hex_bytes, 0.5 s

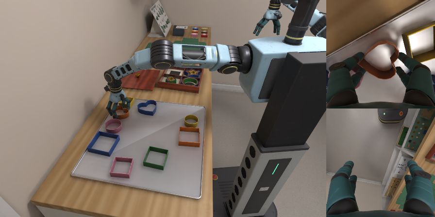R 638 428 1282, 0 100 0, -100 0 -9, 112, tips 19 -66 131, 19 66 131, -19 66 131, -19 -66 131. L -239 703 855, 0 100 0, 62 1 79, 70, tips 19 43 131, 19 -43 131, -19 -41 131, -19 43 131. Base. Camera 1589, 0 63 78, 100 0 0

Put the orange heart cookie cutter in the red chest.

8008008008008008000008008008008008008008008008008008008007F780A5FE7F88097E383A8017E97F98008268008008207F58007DF7F5800800800
